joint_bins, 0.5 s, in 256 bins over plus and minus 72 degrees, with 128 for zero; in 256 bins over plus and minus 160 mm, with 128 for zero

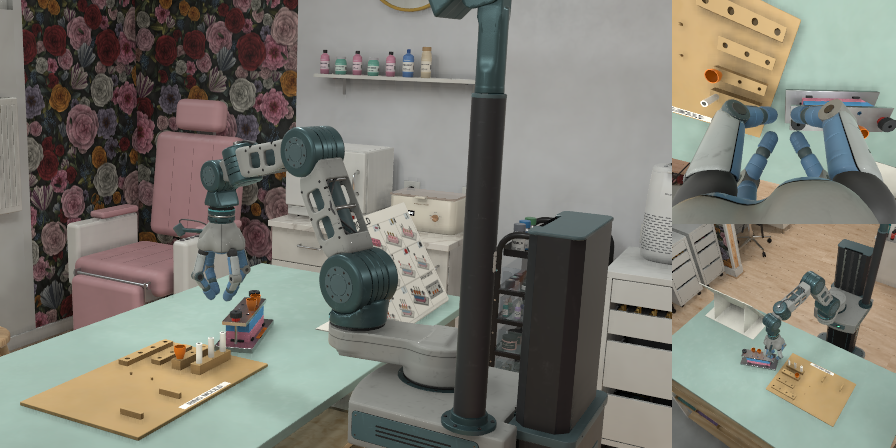R joints -9 22 22 91 0 67 99, 621 -69 994, 0 0 -100, -38 -93 0, 32, tips 0 -25 157, 26 0 157, 0 25 157, -26 0 157. Torso joints 593. Base. Camera -502 1385 1522, 49 -85 -20, -86 -50 3

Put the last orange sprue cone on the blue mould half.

113 123 128 133 129 122 144 50 128 128 128 128 128 128 128 128 128 128 128 128 128 128 128 128
